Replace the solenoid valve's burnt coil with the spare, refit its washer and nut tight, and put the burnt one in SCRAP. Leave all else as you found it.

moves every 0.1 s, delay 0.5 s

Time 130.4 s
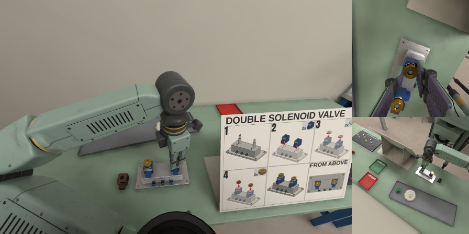C540 R498594307500600500527500404025e417554272

R501500500500543500500e500498499
R501500500500544500500e500503503
R501500500499544500500e500501502
R501500500499544500500e500495497
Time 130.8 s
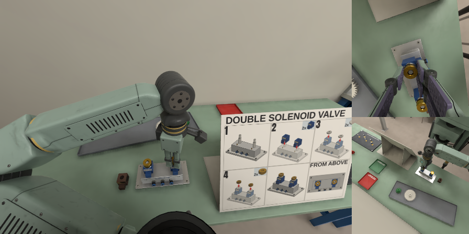C540 R498594308500600500471500404025e417554273

R501500500500544500500e500499500
R500500500500545500500e500502502
R500500500500542500500e500503502
R500500501500534500500e500499499
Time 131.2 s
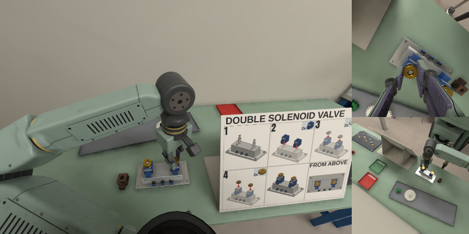C540 R498595308500600500418500442025e417555273

R500500500500497500500e500500500
hold
hold
hold
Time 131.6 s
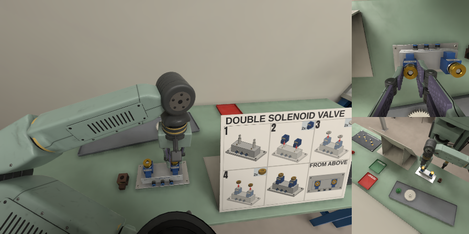C540 R498595307500600500401500510025e417555273

hold
R500500500500498500514
R500500500500499500511
R500500500500499500500
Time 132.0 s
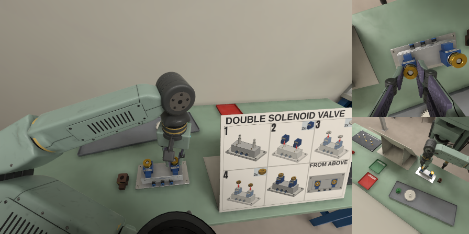C540 R498595307500600500401500516025e417555273

hold
R500499500500499500504
R500493500500500500500
R499486500
R487482499e498489480
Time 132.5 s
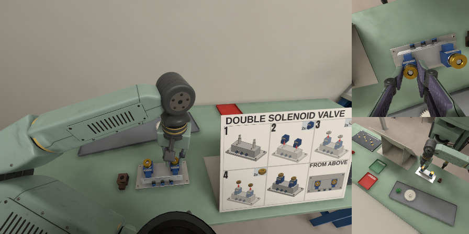C540 R498595307500600500401500515033e417555273

R471482499e493491462
R459488498497498500500e492494452
R452496498494496500500e494499455
R450500498491494500500e498495457
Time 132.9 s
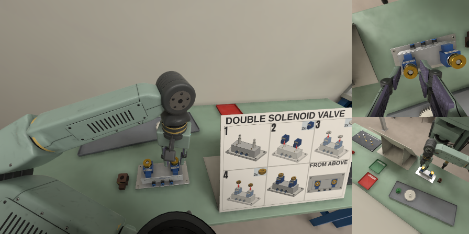C540 R498593307500600500401500514040e418553273

R449500498490493501500e500494465
R451503498490492501500e499501477
R452508498490492501500e503494479
R459521498489492501500e503494485
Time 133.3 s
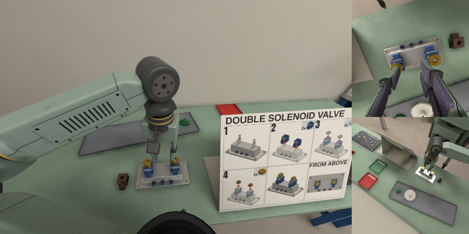C540 R485587307500600497401500513040e414551255

R469532498490493502500e499503496
R482533499491494502500e497508505
R493526500492494502500e498504510
R499515500495496501500
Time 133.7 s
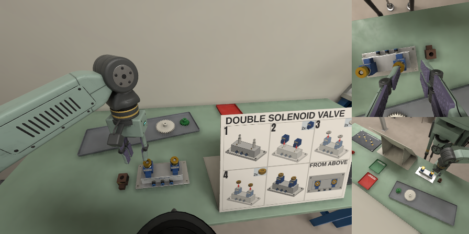C540 R466587306501599485400502503040e414551245

hold
hold
hold
R500505498500500500504
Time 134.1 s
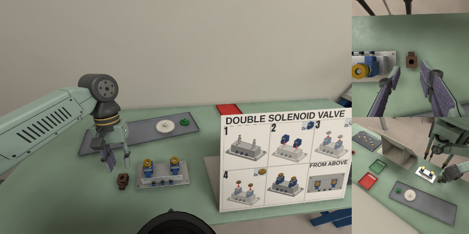C540 R452600305503595469400501491040e414552242

R500511496
R501517494
R502520493500501501500
R501518494
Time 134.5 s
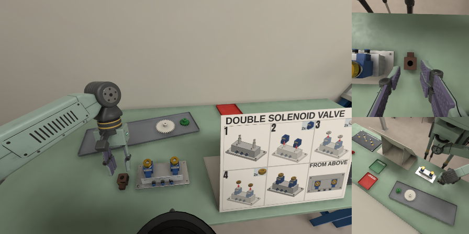C540 R452602305504594466401500489040e414552243

R501513495
R501507497
hold
hold
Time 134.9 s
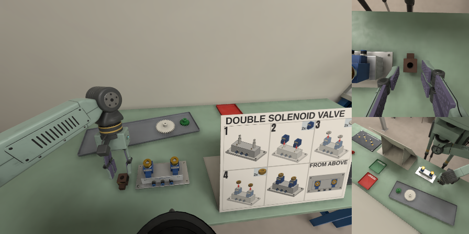C540 R452608303504594466401500489044e413556241

R500500500500500499480
hold
R499500500500500500500
hold
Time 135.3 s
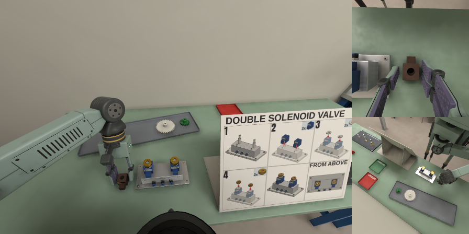C540 R452612301503594466401499490044e412557241

hold
hold
hold
hold
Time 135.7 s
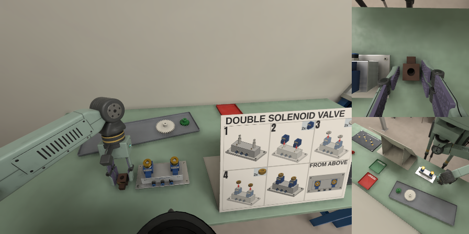C540 R452612301504594466401500490037e412558240

hold
hold
R500493500
R501484501500499500500e503489499
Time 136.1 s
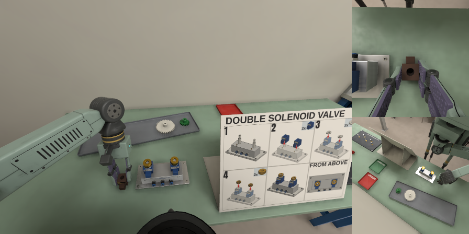C540 R452612301503594466401500490030e412558240

R501469502500496500500e506480498
R503456504500492500500e509474500
R510451511500489500500e509475509
R518452520500487500500e507480523
R526465530499485500500e505488537
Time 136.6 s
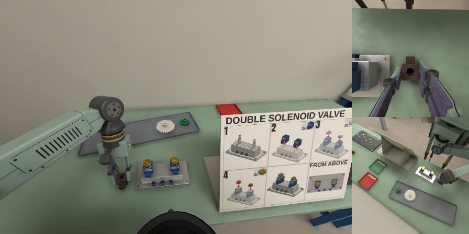C540 R452609301503594466401500489029e413556240

R533477538499483500500e503498547
R537489542500482500500e505501549
R538497542501482499500e507501545
R540500542501480499500e510501543
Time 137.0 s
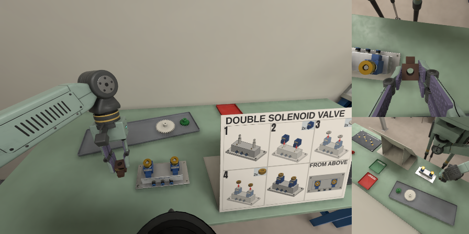C540 R455592305507594467403499477029e415547241

R542501541501479500500e514495538
R543501539501478500500e514498537
R545500538501478499500e514502537
R546501536501477499500e515506536
